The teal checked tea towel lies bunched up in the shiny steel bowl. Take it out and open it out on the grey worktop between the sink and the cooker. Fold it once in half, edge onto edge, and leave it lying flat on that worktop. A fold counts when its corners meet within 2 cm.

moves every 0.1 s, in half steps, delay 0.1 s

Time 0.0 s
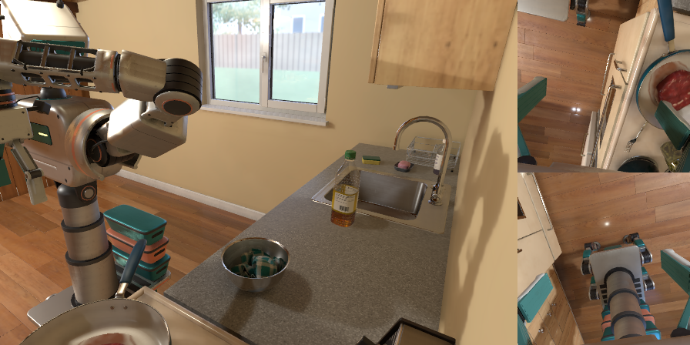C521 R289589423500600500415500552144e226515479 L378570397500600500585500448144e458518419

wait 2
L499500498498498501500
L499498496500494503500
L498496494501490507500
L496494493501486510500
L495492491501482513500
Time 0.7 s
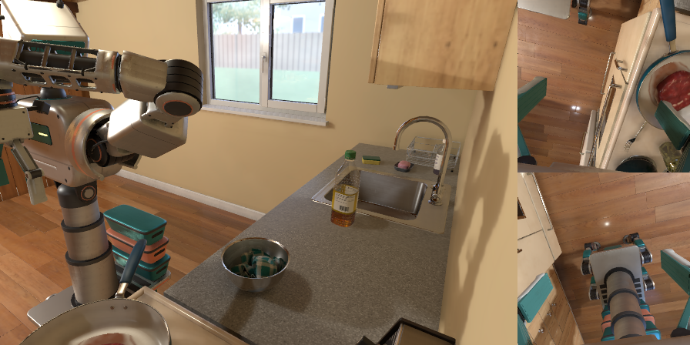C521 R289589423500600500415500552144e226515479 L378570396498600500587501451144e459519419

L496490490502478514500
L495486491505474517500
L496482495506470522500
L496476501507468523500
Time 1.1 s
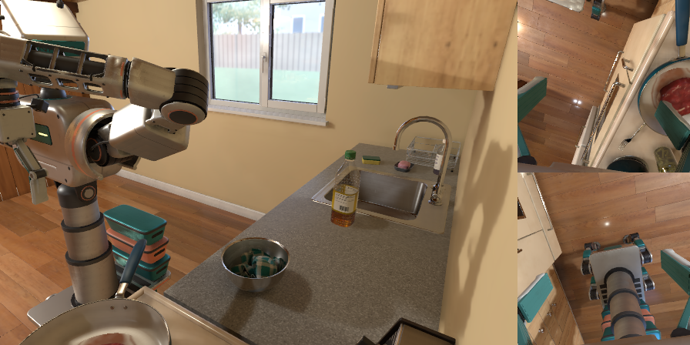C521 R289589423500600500415500552144e226515479 L377568395490599500592510462144e462524419

L496472511510468523500
L499468523514470525500
L501464534517472525500
L506460543518474527500
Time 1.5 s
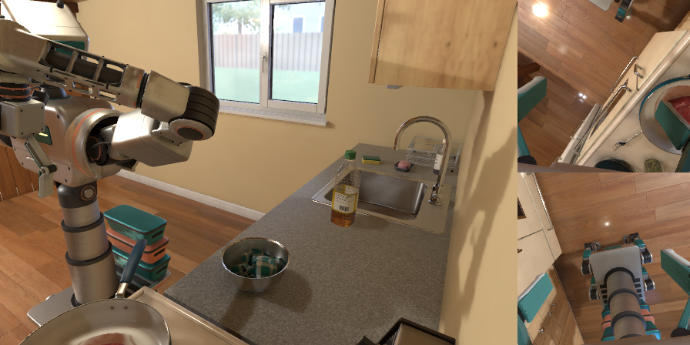C521 R289589423500600500415500552144e226515479 L376563396475597502595525481144e467533419

L508458552521476527500
L510458557525478526500
L514458562528480526500
L517456565531482526500
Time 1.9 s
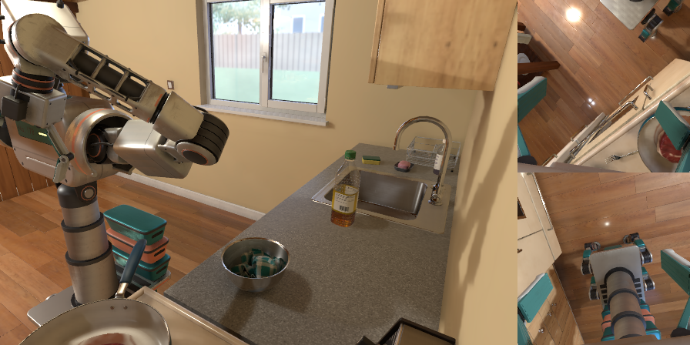C521 R289589423500600500415500552144e226515479 L378556405458591508591542500144e470547418

L524458570531484526500
L529460573532488525500
L535466576534492521500e471594461
L538470576536496519500e458588455
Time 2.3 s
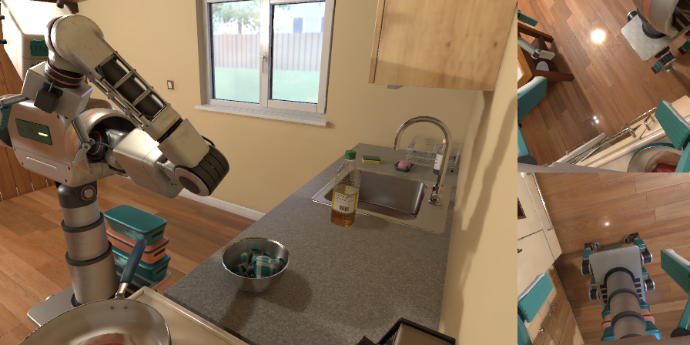C521 R289589423500600500415500552144e226515479 L381549417443580518582554518144e469563413

L543476576534500515500e445582447
L550484576535502512500e436578445
L555492574532506509500e423572440
L559502570531510505500e413564438
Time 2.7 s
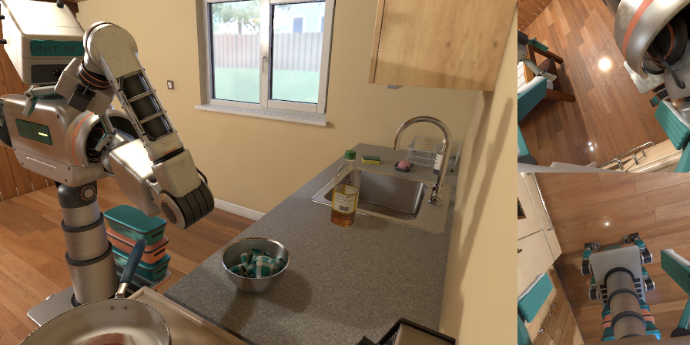C521 R289589423500600500415500552144e226515479 L389544430434568532575558532144e460579405

L562510565528514502500e399552434
L567520558526518496500e387540432
L573526553523524487500e377520430
L582526548517532477500e375494431
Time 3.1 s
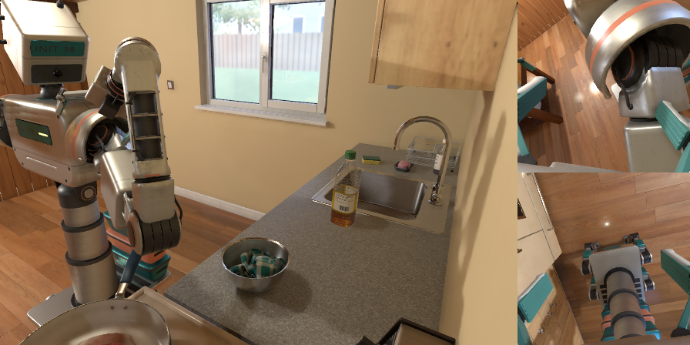C521 R289589423500600500415500552144e226515479 L400545442434559547575554537144e444589393

L594520540509542468500e388468439
L608512532499552466500e408448450
L620508525488560474500e433442463
L630510521478566490500e463444476
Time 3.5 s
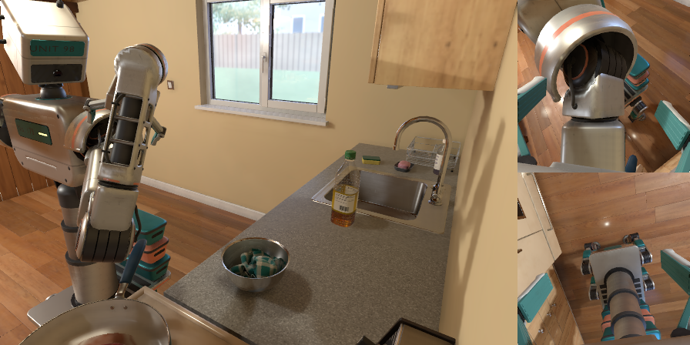C521 R289589423500600500415500552144e226515479 L415549450456564563589540522144e424585383

L635516520473570508500e485448486
L638524520473574521500
L638532520474578528500
L636538516476580527500
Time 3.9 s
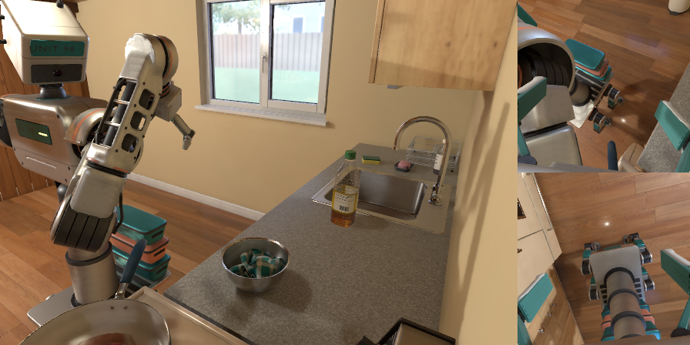C521 R289589423500600500415500552144e226515479 L438552453481574565589541480144e420575379

L634544510476580524500
L632548504476578521500
L626552498477578520500e517472504
L621556492476576518500e513466502
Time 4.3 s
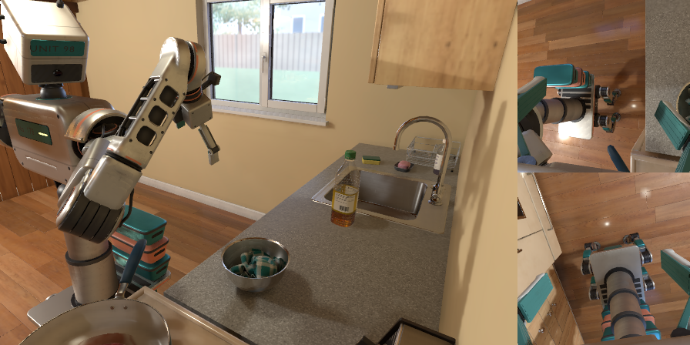C521 R289589423500600500415500552144e226515479 L461559455497582558562547437144e424570380

L612560484475576517500e510464502
L601564478472576514500e503454500
L585566473471572512500e496450498
L570564468471568509500e492442499
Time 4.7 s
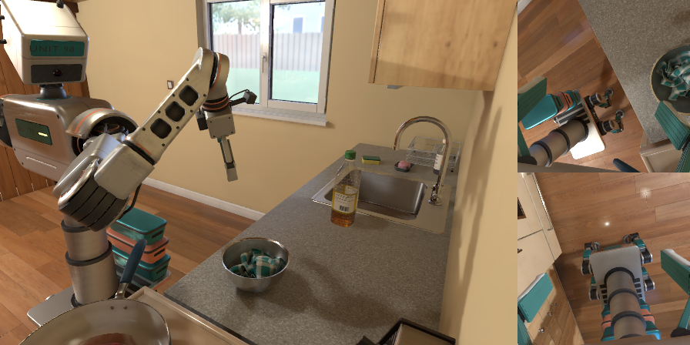C521 R289589423500600500415500552144e226515479 L481570453509590543522540411144e426563381

L556560464473560505500e486442499
L549554462474554501500e484442500
L544548459476550500500e487442503
L541542459478546496500e494446508
